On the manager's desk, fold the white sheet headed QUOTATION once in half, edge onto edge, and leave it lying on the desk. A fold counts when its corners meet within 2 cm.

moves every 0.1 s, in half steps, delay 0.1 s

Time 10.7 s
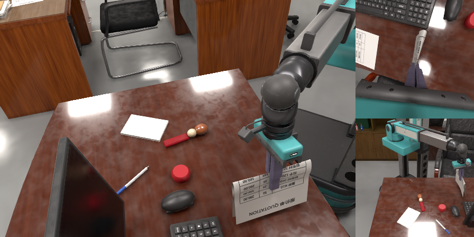C544 R549668360505599484470517594002e560601392

R498506506485500496500
R497508510478500493500
R496510512472500490500
R494514513468500489500
R495516516465500490500
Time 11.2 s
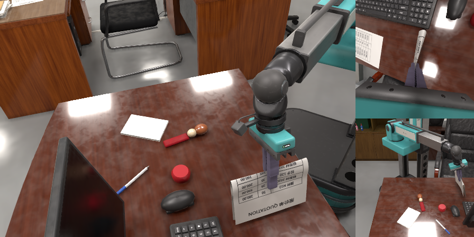C544 R549670362510595470472532590002e557605403

R493524518469500491500
R493534518473500492500
R493544518475500493500
R494550521475500493500
R491554524476500491500
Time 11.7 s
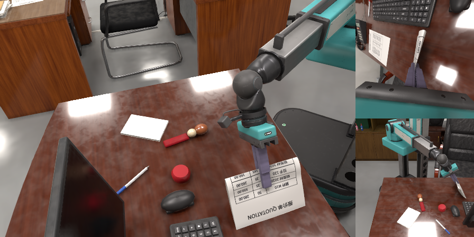C544 R547678366517582445475557578002e553619422

R493552522478500493500
R495542516481500495500
R496528512487500497500
R498514506
hold
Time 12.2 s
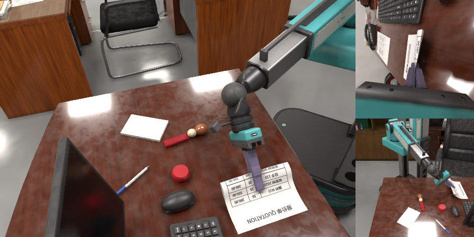C544 R545689371521570431479572566002e549637435

hold
hold
R500498500500500500522
hold
hold
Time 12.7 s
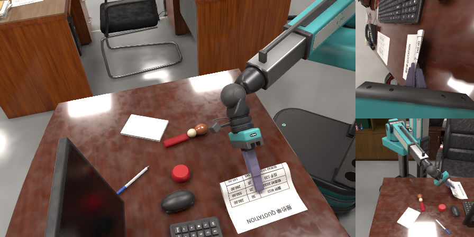C544 R545690371521569431479572566002e549637435

hold
hold
hold
R499500504
R496496517
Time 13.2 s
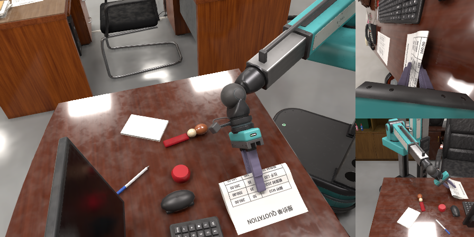C544 R545690371521569431479572566024e549637435

R489490532
R485484547501500498500
R484482556501500498503
R483476560503500500500
R484466559507500501513
